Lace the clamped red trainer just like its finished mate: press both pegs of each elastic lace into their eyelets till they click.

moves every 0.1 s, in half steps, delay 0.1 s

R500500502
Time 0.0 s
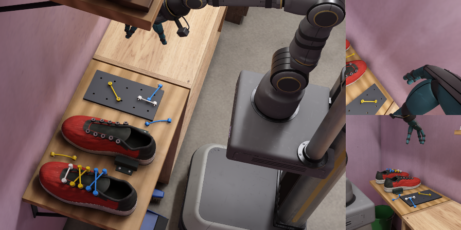C558 R514800496501600502402500519080t513490603i518589604m503589605e619745486

B500504498
B501516493
B502532487
R497500494 B502546481
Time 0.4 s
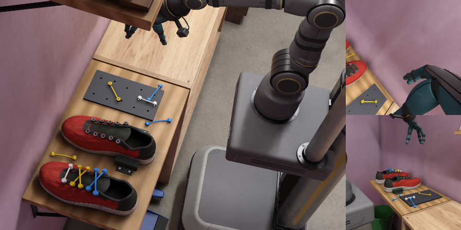C558 R514800495500600502402500520080t513490603i518589604m503589605e619745484

B503556476
B503560474
B504560474
B503554477
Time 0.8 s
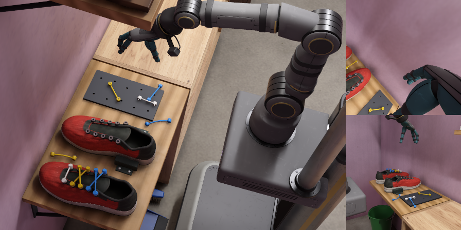C558 R510800481501600502403500525080t513490603i518589604m503589605e614745464

B503544481
B501530487
B501514494
hold
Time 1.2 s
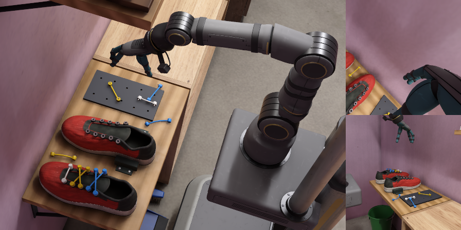C558 R505800469501600502405500531080t513490603i518589604m503589605e608745448

hold
hold
hold
hold
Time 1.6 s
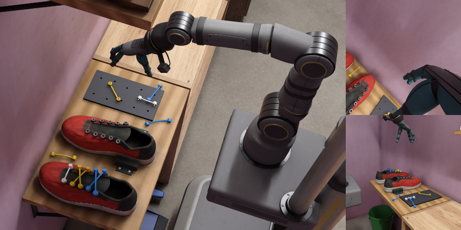C558 R505800470501600502405500531080t513490603i518589604m503589605e608745447

hold
hold
R500510502e500510500
R500524502e500524500
R500534502e500536500
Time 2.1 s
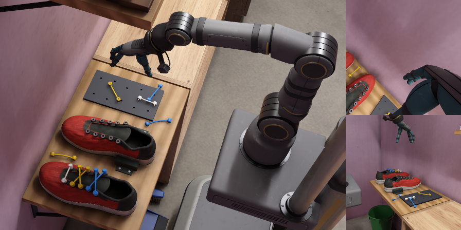C558 R505801470501600502405500531080t513490603i518589604m503589605e608745447

R498532502e500534500
hold
hold
hold
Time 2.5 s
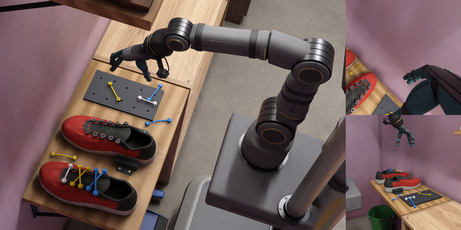C558 R505805470501600502405500531080t513490603i518589604m503589605e608750447

R500500500
Rm500498500
Ri498500500m500483498
Ri496500500m500460486
Ri496500500m501452466
Ri497500500m502465461
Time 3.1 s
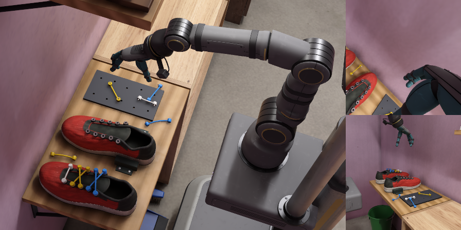C558 R505805470501600502405500531078t513490603i516589604m503571603e608750447

Rm502485471
Rm501497487
hold
Rt500501500i500499500
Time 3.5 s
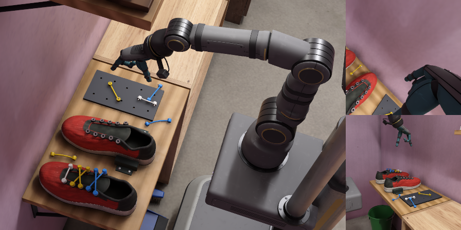C558 R505805470501600502405500531060t513490603i513589604m505537565e608750447

R493514509t500506501i500494501m500500499
R482532518t500512501i500489501
R467560533t500515501i500485501
R452582546t500513500i500486500
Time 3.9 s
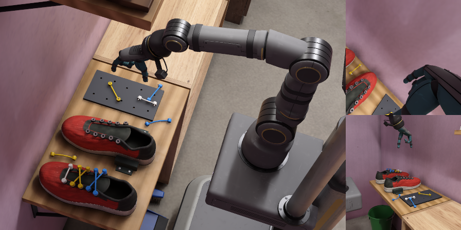C558 R503808471501600502405500531048t513498604i513580605m505537562e607750447

R445606555500496500500t500512500i500487500
R444620559500490500500t500513500i500488500
R469616549500470500500t500513500i500488500
R505598535500446500500t500510500i500488500e459516552
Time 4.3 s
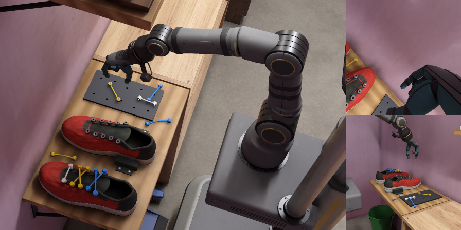C558 R495826480502600501404501528025t513513605i513564605m505537562e594752452

R538578520500422502500t500509500i500495500e489512557
R560564508500406504500t500503500i500495500e502510560
R566558500498396504500t500503500
R573558497498392502500i500498500
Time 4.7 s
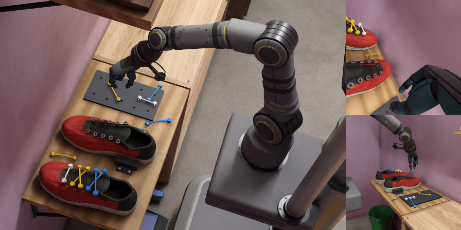C558 R501840482501600502401501484011t513522605i513555605m505537562e588754461

R574558499498388502500t501511497i501489497m500500499
R577560497498388500500t500503500i500499500m499500500
R581564497498388500500t500508498i500492498m500500499
R585572496498390500500t499497501i499505501
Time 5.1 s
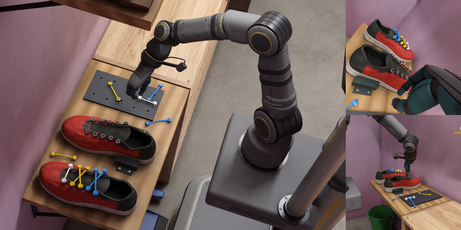C558 R513848482499600502425500434002t514528603i514549604m505537562e587757471

R587580496498398498500m500500501
R583584496500416498500i499505501m500500501
R575582497500436498500
R560572498500454498500
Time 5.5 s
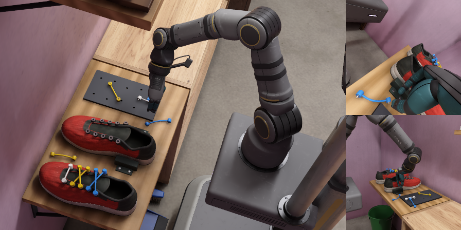C558 R530863482498600500478500402006t513526604i513553605m505537562e583764481

R544554498500470498500
R524532500500482498500
hold
hold
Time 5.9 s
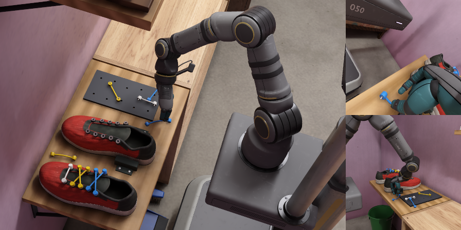C558 R537872481498600500496500400007t513525604i513553605m505537563e581768485

hold
R502512500502508500500
R504526498502516500500
R504534498
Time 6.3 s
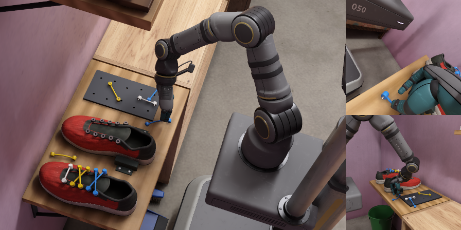C558 R537873481498600500495500400007t513525604i513553605m505537563e580768485

R502534498500510500500
R500522500
hold
hold
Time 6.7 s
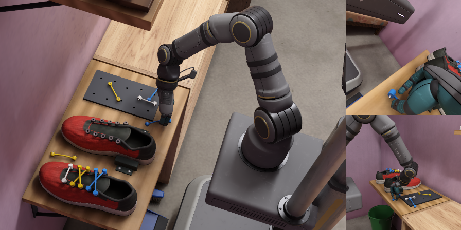C558 R538878481498600500489500401007t513525604i513553605m505537563e580770488

hold
Rt500505500i500496500
hold
Rt500505500
Rt500505500i501495500
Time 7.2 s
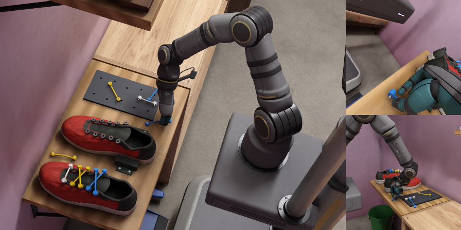C558 R538878481498600501489500401002t513529604i513550605m505537563e580770488

Rt500504500i501495500
Rt500504500i501495500
R500492502t500505500i501494500
R500478502t500505500i501494499
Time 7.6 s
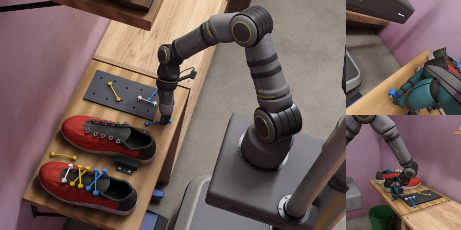C558 R538878481498600501489500401000t513533605i514547606m505537562e580770488

R500454500t500506500i501494499
R500432500t500507499i501493498
R498414500i500496499
R496404502t500511497i501491497m500500499
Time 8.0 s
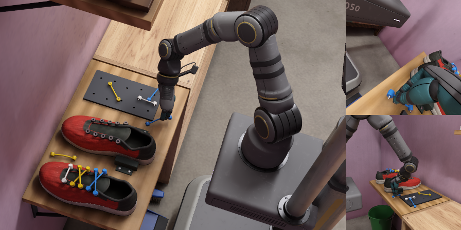C558 R538870481498600501489501401000t513534606i514544606m505537563e582767485

R494406501t500513496i501489496m500500497
R494416503
R494440501m500500497
R496466502m500500497
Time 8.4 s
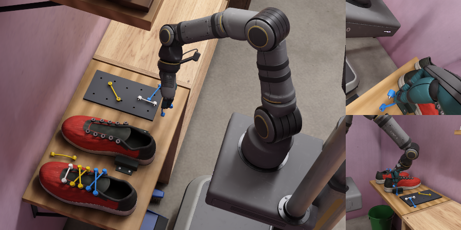C558 R537855481498600501489501401000t512536606i514545606m505537560e587760477

hold
Rm500500497
hold
Rm500500497
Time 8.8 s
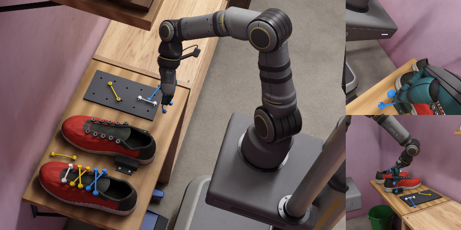C558 R536852481498600501489500401000t512536606i514545606m505537557e587759475

hold
hold
hold
hold
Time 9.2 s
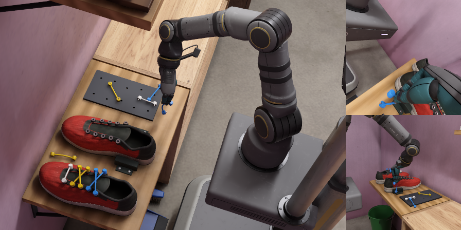C558 R536852481498600501489500401000t512536606i514545606m505537554e587759476

hold
hold
hold
hold
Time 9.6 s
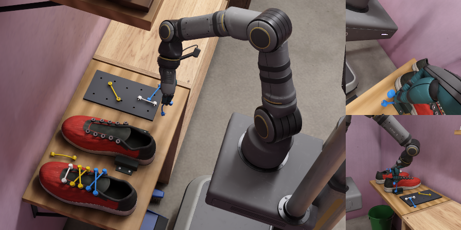C558 R536852481498600501489500401000t512536606i514545606m505537554e587759476

hold
hold
hold
hold
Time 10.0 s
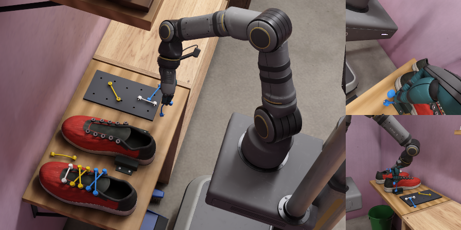C558 R536852481498600501489500401000t512536606i514545606m505537554e587759476

hold
hold
hold
hold
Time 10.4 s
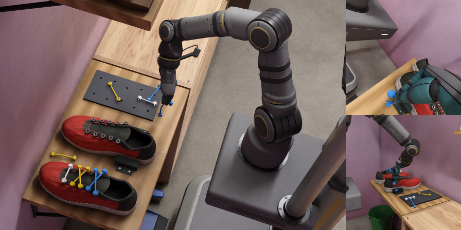C558 R536852481498600501489500401000t512536606i514545606m505537554e587759476

hold
hold
hold
hold
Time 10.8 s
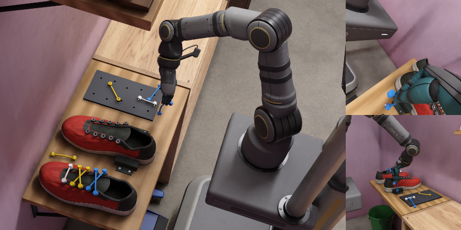C558 R536852481498600501489500401000t512536606i514545606m505537554e587759476

hold
hold
R498496500
R488480495502498502500
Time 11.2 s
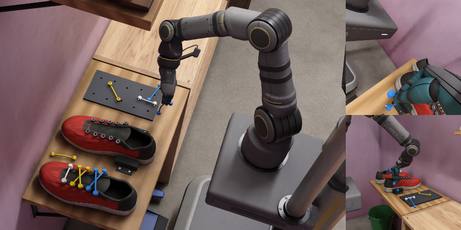C558 R536852481498600501489500401000t512536606i514545606m505537554e587759476

R475458488502496504500
R456432480503494506500
R438416472505492507500
R417416460509490511500
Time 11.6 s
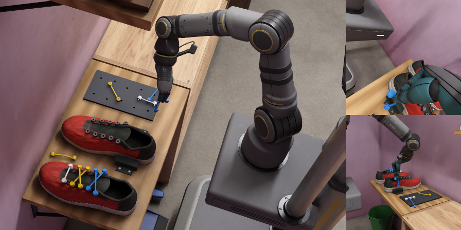C558 R532845479496600502491502400000t512536606i514545606m505537554e588758473

R400432449511486515500
R385458439512484519500
R377482436512484521500
R375506436510486519500
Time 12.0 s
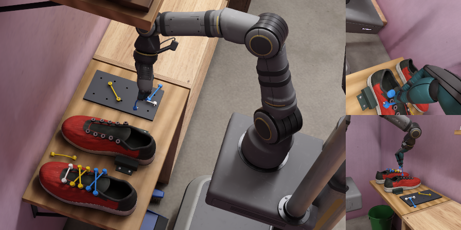C558 R515834471487599508499508400000t512536606i514545606m505537554e585757470

R381524439508488517500
R400542449507492513500
R427552461505494511500
R460554478
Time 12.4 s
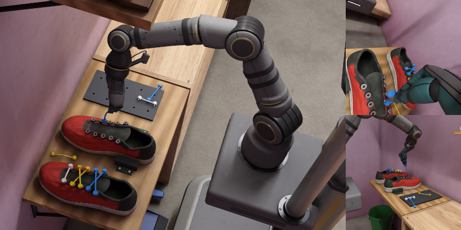C558 R496839462479597512505513401000t513536606i514545606m505537554e573764472

R487550493
R512538505
R527524513
R537512515
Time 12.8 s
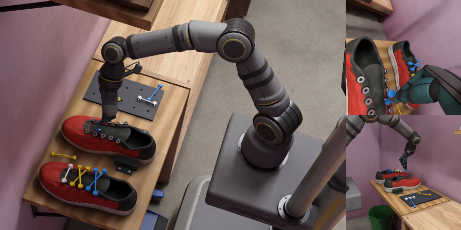C558 R493847460477596512505514401000t513536606i514545606m505537554e569767473

R541508516
R541510516
R539516516
R535522513
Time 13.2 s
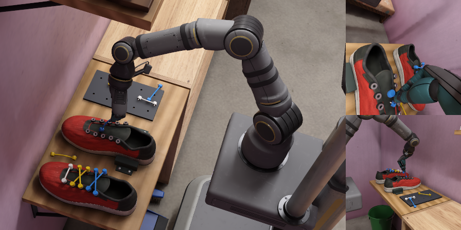C558 R500848463476596512505514401000t512536606i514545606m505537554e573765474

R529524511
R520518506
hold
hold
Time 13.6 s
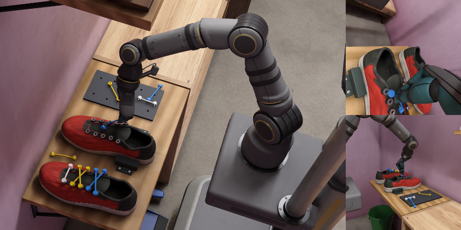C558 R504852464476596512505514401000t513536606i514545606m505537554e575764474

hold
R502500502
R501500506
R501500508
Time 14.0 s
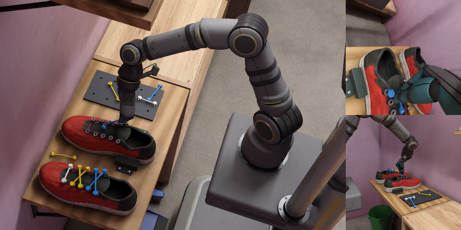C558 R505852464476596512505514401000t513536606i514545606m505537554e576764474

R501500508
hold
hold
hold
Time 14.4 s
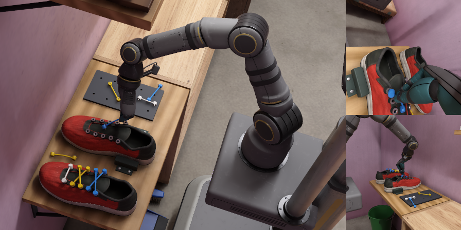C558 R505852465476596512505514401000t512536606i514545606m505537554e576764475

hold
hold
hold
hold
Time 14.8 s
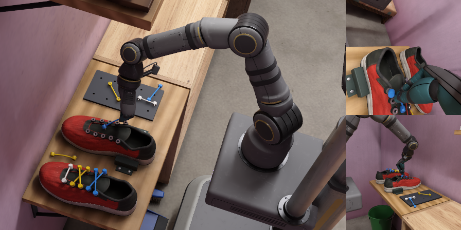C558 R505852465476596512505514401000t512536606i514545606m505537554e576764475

hold
hold
hold
hold
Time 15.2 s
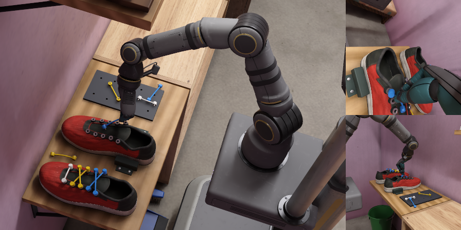C558 R505852465476596512505514401000t512536606i514545606m505537554e576764475

hold
hold
R500500502
R500504504
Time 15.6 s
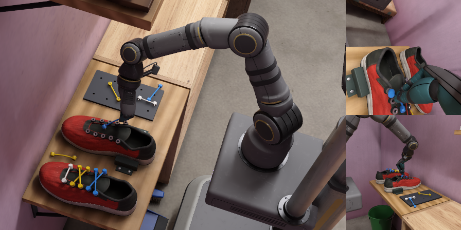C558 R505852465476596512505514401000t512536606i514545606m505537554e576764475

R500506504
R502508502
R502506498
R502502496
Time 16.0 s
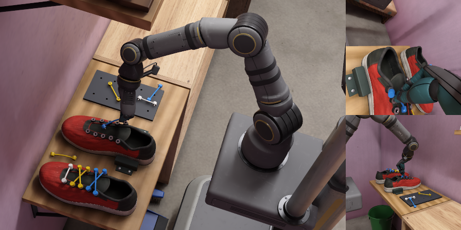C558 R505853466476596512505514401000t512536606i514545606m505537554e575764475

hold
hold
R500500500
hold
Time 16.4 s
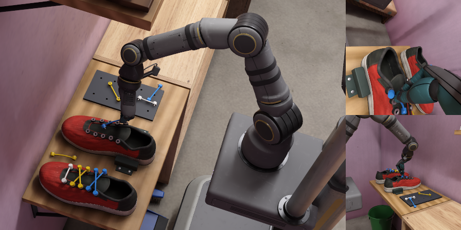C558 R505853465476596512505514401000t512536606i514545606m505537554e575764475

Rt501510497i502490497
R500500498t501508497i502491497m500500501
R500500496t500501499i500498499m500500503
R501498494t500493499i499506500m500500505
